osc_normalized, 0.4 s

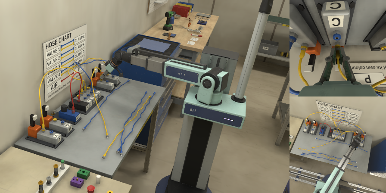R -146 -772 92, 0 -56 -83, 100 1 0, 11. Base. Camera 1712 33 1020, -86 -22 -46, -30 94 12

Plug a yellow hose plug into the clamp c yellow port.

[0.000, 0.002, -0.037, -0.017, 0.003, -0.001, 1.00, 0.000, 0.000, 0.000]
